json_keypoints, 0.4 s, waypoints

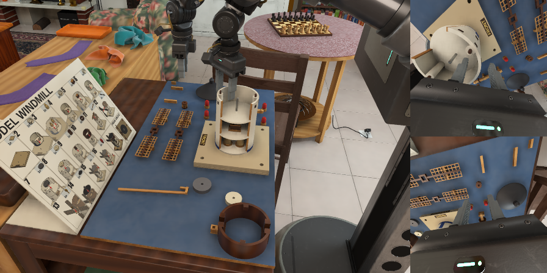R 676 -191 163, 0 0 -100, 3 -100 0, 40. L 508 -23 192, 0 0 -100, 71 -71 -1, 46. Base. Camera 432 808 661, 13 -78 -61, -99 -17 1
{"right": {"points": [676.2, -191.4, 282.6, 675.2, -161.3, 162.7, 677.1, -221.2, 162.6]}, "left": {"points": [508.6, -23.1, 312.1, 531.4, -46.0, 191.9, 484.7, 0.5, 192.3]}, "base": [0.0, 0.0, 0.000]}

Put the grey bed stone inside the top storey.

{"right": {"points": [676.3, -191.4, 282.6, 675.2, -161.3, 162.6, 677.2, -221.2, 162.5]}, "left": {"points": [509.0, -23.3, 314.9, 538.6, -53.0, 194.6, 477.9, 7.3, 195.2]}}
